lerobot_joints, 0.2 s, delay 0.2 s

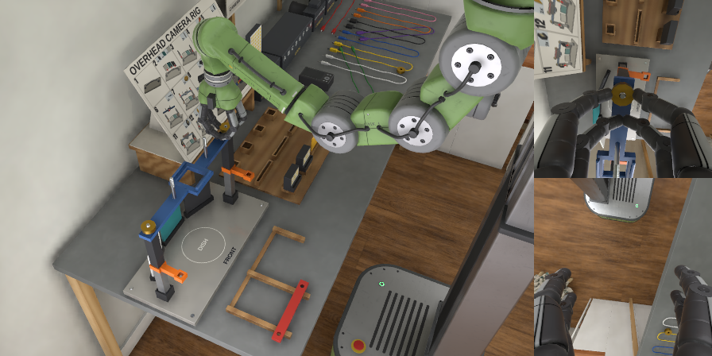R joints 89 -53 41 115 134 128 35, 84 -368 191, 0 0 -100, 98 17 0, 126, tips 18 -74 147, 18 74 147, -18 74 147, -18 -74 147. L joints -6 21 28 65 118 150 128, 580 145 279, -1 0 -100, -100 -7 1, 22, tips 19 18 147, 18 -20 147, -18 -6 143, -18 6 143. Torso joints 848. Base. Camera 89 952 1133, 29 -62 -73, -90 -43 0
{"right_j1.pos": 88.8, "right_j2.pos": -53.0, "right_j3.pos": 40.7, "right_j4.pos": 114.7, "right_j5.pos": 133.9, "right_j6.pos": 128.3, "right_j7.pos": 35.3, "right_grip.pos": 100, "right_thumb_x.pos": 18.4, "right_thumb_y.pos": -73.9, "right_thumb_z.pos": 146.7, "right_index_x.pos": 18.4, "right_index_y.pos": 73.7, "right_index_z.pos": 146.7, "right_middle_x.pos": -18.4, "right_middle_y.pos": 73.7, "right_middle_z.pos": 146.7, "right_ring_x.pos": -18.4, "right_ring_y.pos": -73.7, "right_ring_z.pos": 146.7, "left_j1.pos": -6.1, "left_j2.pos": 20.6, "left_j3.pos": 27.8, "left_j4.pos": 65.1, "left_j5.pos": 117.7, "left_j6.pos": 150.5, "left_j7.pos": 127.8, "left_grip.pos": 18, "left_thumb_x.pos": 19.0, "left_thumb_y.pos": 18.1, "left_thumb_z.pos": 146.6, "left_index_x.pos": 18.4, "left_index_y.pos": -20.1, "left_index_z.pos": 146.7, "left_middle_x.pos": -18.4, "left_middle_y.pos": -5.6, "left_middle_z.pos": 142.7, "left_ring_x.pos": -18.4, "left_ring_y.pos": 6.3, "left_ring_z.pos": 142.6, "t1.pos": 847.5, "forward.pos": 0.0, "left.pos": 0.0, "turn_left.pos": 0.0}

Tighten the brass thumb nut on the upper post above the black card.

{"right_j1.pos": 88.8, "right_j2.pos": -53.0, "right_j3.pos": 40.7, "right_j4.pos": 114.6, "right_j5.pos": 133.9, "right_j6.pos": 128.3, "right_j7.pos": 35.2, "right_grip.pos": 100, "right_thumb_x.pos": 18.4, "right_thumb_y.pos": -73.8, "right_thumb_z.pos": 146.7, "right_index_x.pos": 18.4, "right_index_y.pos": 73.6, "right_index_z.pos": 146.7, "right_middle_x.pos": -18.4, "right_middle_y.pos": 73.6, "right_middle_z.pos": 146.7, "right_ring_x.pos": -18.4, "right_ring_y.pos": -73.6, "right_ring_z.pos": 146.7, "left_j1.pos": -6.6, "left_j2.pos": 20.5, "left_j3.pos": 35.3, "left_j4.pos": 53.8, "left_j5.pos": 125.2, "left_j6.pos": 141.3, "left_j7.pos": 81.9, "left_grip.pos": 6, "left_thumb_x.pos": 18.8, "left_thumb_y.pos": 2.9, "left_thumb_z.pos": 140.9, "left_index_x.pos": 18.4, "left_index_y.pos": 1.1, "left_index_z.pos": 138.5, "left_middle_x.pos": -18.4, "left_middle_y.pos": 1.8, "left_middle_z.pos": 139.3, "left_ring_x.pos": -18.4, "left_ring_y.pos": -1.0, "left_ring_z.pos": 138.6, "t1.pos": 847.5, "forward.pos": 0.0, "left.pos": -0.1, "turn_left.pos": 0.0}
